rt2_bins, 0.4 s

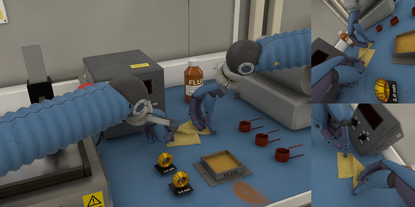R 824 -92 16, -4 -2 -100, 88 47 -5, 22, tips 15 23 144, 23 59 142, 6 60 142, -10 61 137. L 771 80 9, 4 -3 -100, -77 64 -5, 0, tips 35 -90 107, 30 -119 142, 6 -31 68, -9 -29 62. Camera 144 291 463, 86 -29 -43, -35 -94 -5

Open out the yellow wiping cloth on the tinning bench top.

0 130 129 128 128 128 128 239 128 131 128 128 123 127 128 123 128 128 123 128 128 128 128 128 128 128 255 128 128 128 128 129 128 128 128 128 128 128 128
